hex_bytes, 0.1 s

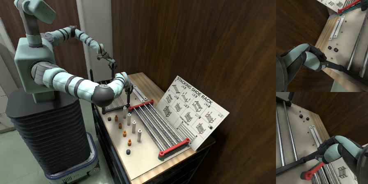R -24 637 833, 2 100 2, 52 -3 85, 14, tips 13 25 104, 21 52 105, 4 51 105. L -188 637 1185, 3 100 1, -100 3 3, 10, tips 13 -28 104, 20 -47 104, 6 -55 106. Base. Camera 783, 4 60 80, 100 -7 0

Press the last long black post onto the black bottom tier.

7FC7FF81380280F80FFFA8008008008008008008008008008168088088207C77FEFFF800800800800800800800800800800800800
